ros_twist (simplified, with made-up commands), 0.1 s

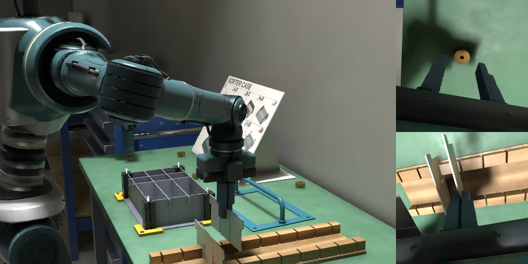R 291 -398 111, -3 1 -100, 99 -12 -3, 2. L 408 430 49, 0 0 -100, -7 -100 0, 46. Base. Camera -262 -1315 529, 46 86 -23, 88 -48 -3

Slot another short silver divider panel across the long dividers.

right_twist: {linear: {x: 0.005, y: 0.119, z: 0.068}, angular: {x: 0.01, y: -0.01, z: 0.66}}
right_gripper: {position: 0.000}
left_twist: {linear: {x: 0.000, y: 0.000, z: 0.000}, angular: {x: 0.00, y: 0.00, z: 0.00}}
left_gripper: {position: 0.046}
cmd_vel: {linear: {x: 0.000, y: 0.000}, angular: {z: 0.00}}
